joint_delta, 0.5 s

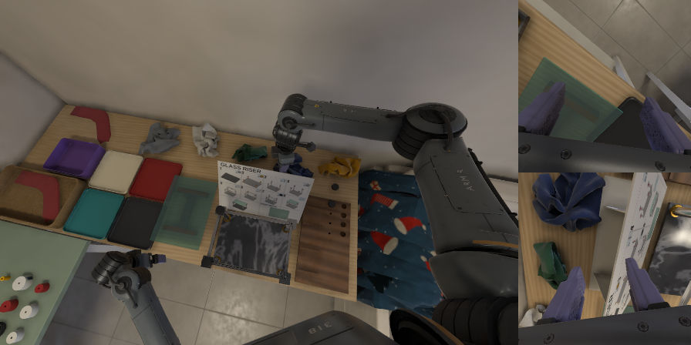R joints 77 34 -98 85 -74 -9 60, 508 -201 322, 0 0 -100, -99 16 0, 52. L joints -14 -5 23 108 19 -93 -43, 305 395 204, 0 0 -100, 0 100 0, 94. Torso joints 679. Base. Head -17 68. Camera 215 -17 1027, 37 -11 -92, -30 -96 0

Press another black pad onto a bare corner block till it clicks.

R468678481642548458383505 B500500500
